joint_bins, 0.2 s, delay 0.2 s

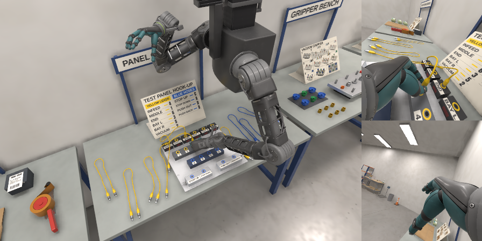R joints 58 12 -35 134 27 -81 47, 439 58 736, 47 60 -65, 63 28 72, 96, tips 15 -12 123, 21 106 124, 4 106 125, -13 107 122. L joints -12 41 -62 106 -62 -26 146, 250 24 83, 10 -75 -66, -99 -14 1, 3, tips 15 -33 124, 16 -57 126, 7 -45 63, -10 -43 55. Torso joints 568. Base. Camera 481 895 1109, -14 -72 -68, -96 27 -9

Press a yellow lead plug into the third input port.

128 128 128 128 128 128 128 255 128 128 128 128 128 128 128 128 128 128 128 128 129 128 139 120 117 165 137 0 128 128 128 128 128 128 128 128 128 128 128 128 128 128 128 128
